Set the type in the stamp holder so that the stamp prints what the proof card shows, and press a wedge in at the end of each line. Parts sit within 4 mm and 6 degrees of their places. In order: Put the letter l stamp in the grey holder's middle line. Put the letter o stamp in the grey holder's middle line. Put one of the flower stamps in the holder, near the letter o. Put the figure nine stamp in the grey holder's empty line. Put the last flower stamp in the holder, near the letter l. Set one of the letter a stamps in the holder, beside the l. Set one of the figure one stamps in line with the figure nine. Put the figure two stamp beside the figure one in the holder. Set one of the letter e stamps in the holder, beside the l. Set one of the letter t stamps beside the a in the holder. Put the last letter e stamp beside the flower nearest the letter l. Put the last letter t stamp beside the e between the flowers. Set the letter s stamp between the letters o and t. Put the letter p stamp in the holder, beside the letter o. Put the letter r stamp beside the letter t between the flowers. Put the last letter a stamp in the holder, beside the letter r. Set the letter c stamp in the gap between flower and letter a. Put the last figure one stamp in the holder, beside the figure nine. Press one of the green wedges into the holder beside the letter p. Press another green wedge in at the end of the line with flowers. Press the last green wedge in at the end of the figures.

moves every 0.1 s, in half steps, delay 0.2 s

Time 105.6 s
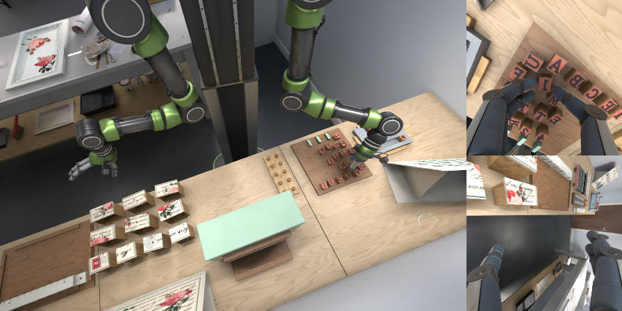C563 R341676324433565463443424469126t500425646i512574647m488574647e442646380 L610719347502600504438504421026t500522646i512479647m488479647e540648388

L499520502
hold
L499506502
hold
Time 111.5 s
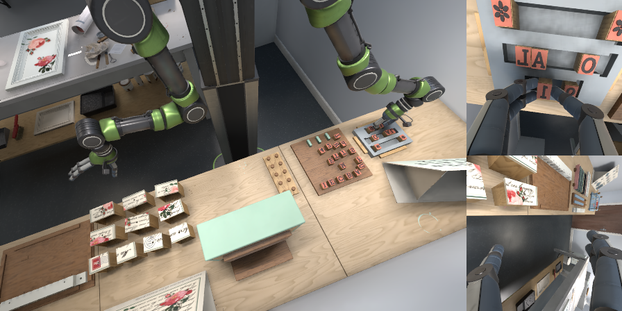C563 R342676324433565463443424469126t500425646i512574647m488574647e442646380 L656721399503599510407506464017t500517645i512483647m488483647e592630393

L497504500494500498500
L496504505490500497500
L496506505488500495500
L496508505487500494500
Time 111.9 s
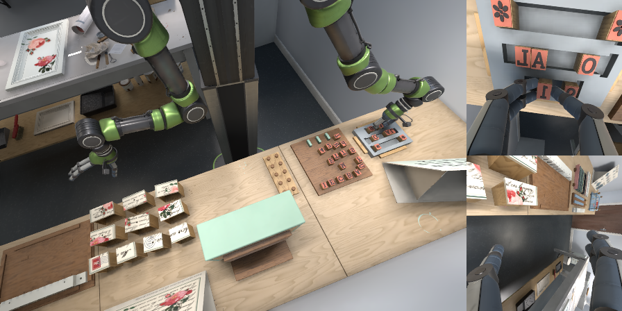C563 R342676324433565463443424469126t500425646i512574647m488574647e442646380 L656722398504600508407506464017t500517645i512483647m488483647e591631394

L496510505488500495500
L496510505
hold
hold
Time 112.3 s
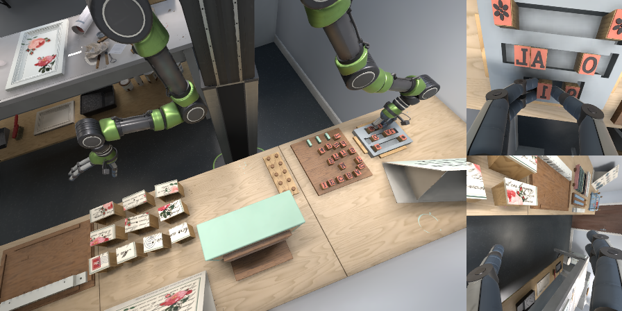C563 R342676324433565463443424469126t500425646i512574647m488574647e442646380 L656724399506600501407506464017t500517645i512483647m488483647e590631395

L499502502
hold
hold
hold
L499498502
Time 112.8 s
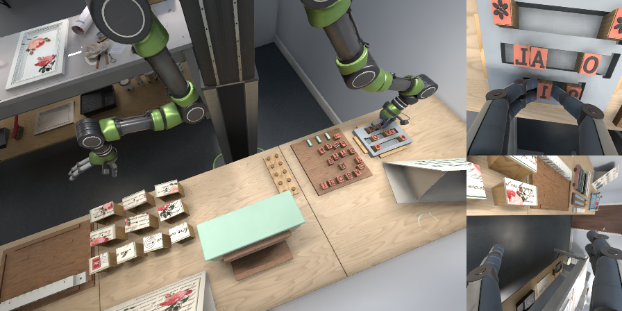C563 R341676324433565463443424469126t500425646i512574647m488574647e442646380 L656724399506600501407506464017t500517645i512483647m488483646e591631396

hold
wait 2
Lt500493498i500507498m500506498
Lt500497499i500503499m500503499
Lt500501500i500499500m500499500
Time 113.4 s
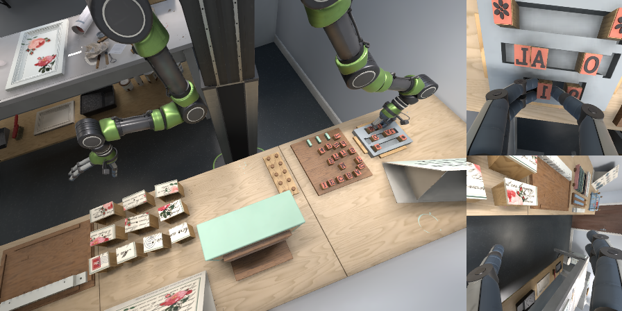C563 R342676324433565463443424469126t500425646i512574647m488574647e442646380 L656724399506600501407506464018t500518646i512483647m488483647e591631396

Lt500502500i500498500m500498500
Lt500503500i500497500m500497500
hold
hold
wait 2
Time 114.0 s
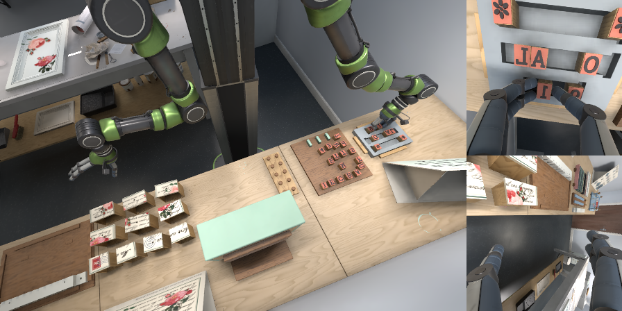C563 R342676324433565463443424469126t500425646i512574647m488574647e442646380 L656724399506600501407506464024t500521646i512480647m488479647e591631396

hold
L497490500
L497478500
L497464500
L496456502500500497500
L496462502501500493500
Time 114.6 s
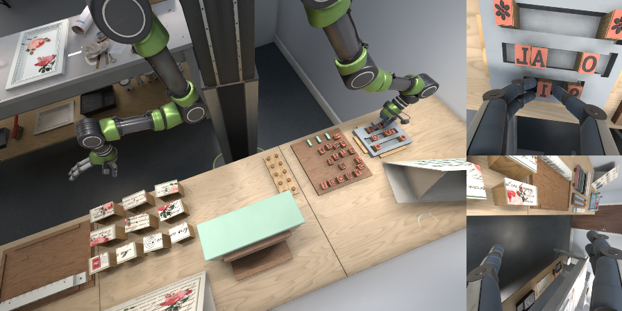C563 R342676324433564463443424469126t500425646i512574647m488574647e442646380 L656721399506600501407506464024t500521646i512480647m488479647e589632395

L492474501505498488500t500504500i500496500m500497500
L490486497508496481500
L482494493511490475500i500497500
L468498486509480477500
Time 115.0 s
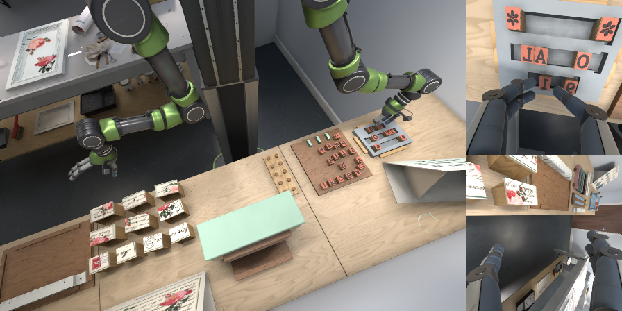C563 R342676324433564463443424469126t500425646i512574647m488574647e442646380 L655716399513599504408514463030t500524646i512476647m488477647e582636394

L450498479507468485500
L437498476504458493500
L430498475500452500500
L428500476496450505500
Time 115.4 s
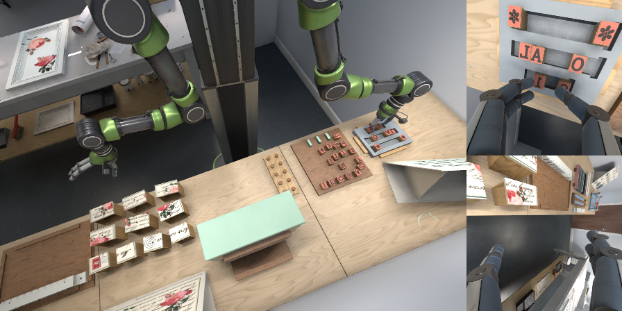C563 R341676324433565463443424469126t500425646i512574647m488574647e442646380 L648716396520597511417523449031t500525646i512476647m488476647e568642392

L431500476494452508500
L434500476491452508500
L434500476489452509500
L431500476488452511500
